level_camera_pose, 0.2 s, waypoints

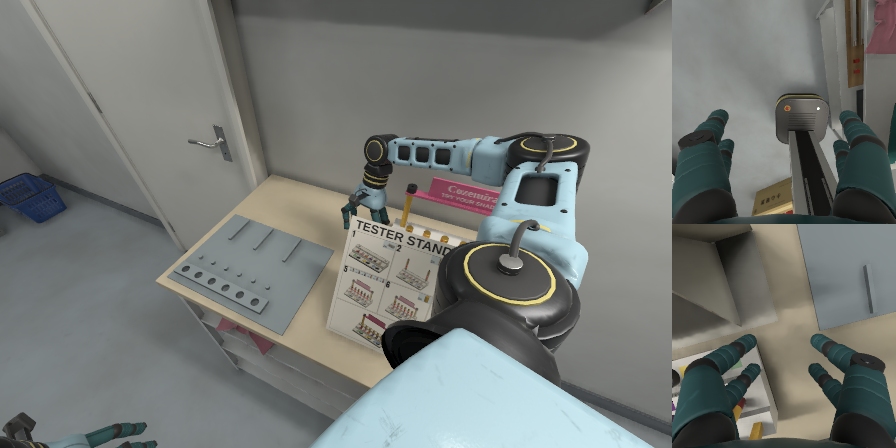R 71 520 507, -17 96 -20, -77 0 63, 55, tips 19 -36 131, 19 36 131, -19 36 131, -19 -35 131. L -351 544 13, 0 100 0, 64 0 77, 112, tips 19 66 131, 19 -66 131, -19 -66 131, -19 66 131. Base. Head -50 45. Camera 663, 0 70 71, 100 0 0
R518630377483596480423500563055t500500500i500500500m500500500r500500500 L412636253500600500564500577112t500500500i500500500m500500500r500500500 B500500500 E500500

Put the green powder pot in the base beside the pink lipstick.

R490620374483596479422500563055 B500499501 E496500
